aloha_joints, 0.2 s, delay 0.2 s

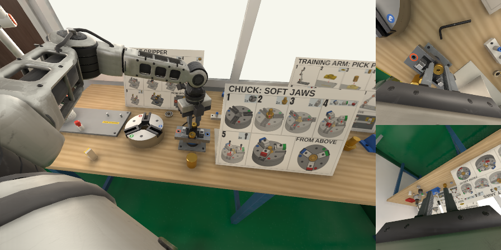R joints 108 117 -69 137 100 -89 21, 280 -410 331, 57 0 -82, 0 100 0, 26. L joints 93 43 -108 94 91 -74 -77, 472 209 95, 0 0 -100, 79 -61 0, 23. Torso joints 473. Base. Head 29 46. Camera 111 39 497, 61 34 -72, 48 -88 0
[1.624, 0.750, -1.885, 1.642, 1.591, -1.290, -1.344, 0.21, 1.887, 2.044, -1.196, 2.388, 1.746, -1.557, 0.371, 0.24, 0.473, 0.000, 0.000, 0.000, 0.501, 0.798]

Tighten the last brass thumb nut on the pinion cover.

[1.620, 0.751, -1.878, 1.642, 1.588, -1.293, -1.281, 0.00, 1.887, 2.044, -1.196, 2.388, 1.746, -1.557, 0.371, 0.24, 0.473, 0.000, 0.000, 0.000, 0.501, 0.798]
